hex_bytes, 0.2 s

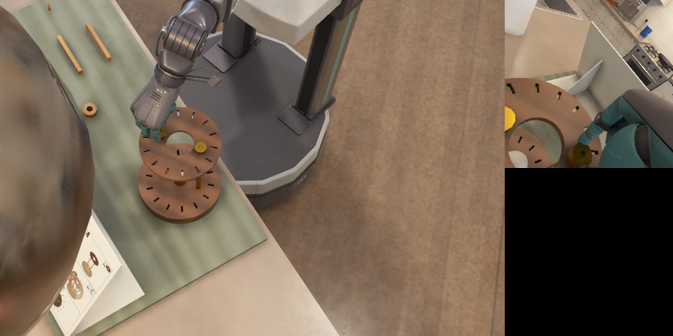R -70 1588 834, 0 100 0, -55 0 -83, 1, tips 7 32 123, 22 63 123, 6 35 81, -8 30 75, -17 32 65. Base. Camera 2761, 7 90 43, 100 -8 0

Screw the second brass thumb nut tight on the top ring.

7FB802800800800800FFF8128047F77F1800801800800800800800800800800800800800800
